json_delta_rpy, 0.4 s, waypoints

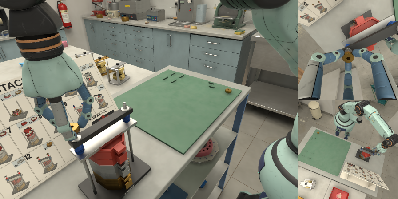R 363 492 241, 0 0 -100, -86 -52 0, 23, tips 0 -19 146, 17 10 147, -18 10 146. Base. Camera 49 588 476, 59 -61 -53, -74 -67 -5

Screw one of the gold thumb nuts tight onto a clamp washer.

{"arm": {"position": {"x": 0.0, "y": 0.0, "z": -12.0}, "rotation": {"roll": -0.1, "pitch": 0.1, "yaw": -0.8}, "grip": 0.06, "thumb": {"thumb_x": 0.0, "thumb_y": 8.3, "thumb_z": -3.7}, "index": {"index_x": -12.7, "index_y": -6.6, "index_z": -6.0}, "middle": {"middle_x": 11.5, "middle_y": -6.1, "middle_z": -5.3}}, "base": {"forward": -0.2, "left": 0.0, "turn_left": 0.0}}
